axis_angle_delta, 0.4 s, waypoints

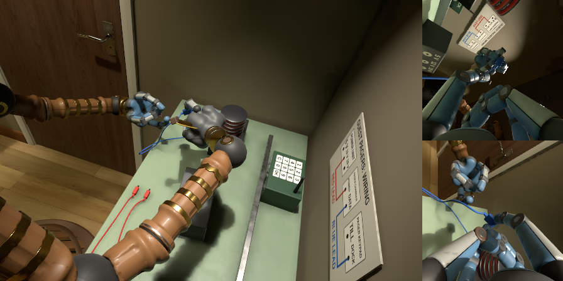R 681 -27 214, 10 94 -33, 96 0 29, 0, tips 0 35 115, 16 1 180, 0 -6 139, -17 0 181. L 620 54 164, 34 -84 42, 90 42 11, 0, tips 0 -34 114, 22 0 179, 0 8 139, -23 0 179. Base. Camera 317 -643 832, 42 55 -72, 86 -49 13

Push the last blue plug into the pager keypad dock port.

right rotation: -0.76 0.17 0.63 0.2; thumb: 0.0 -0.1 0.6; index: -0.8 0.0 -0.4; middle: 0.0 -0.7 -1.0; ring: 0.7 0.0 -0.3
left position: 1.9 -3.1 1.8; rotation: 0.32 -0.18 -0.93 2.6; thumb: 0.0 0.0 0.7; index: 0.0 0.0 0.0; middle: 0.0 0.6 -0.9; ring: 0.0 0.0 -0.1
base: 0.0 0.0 0.0
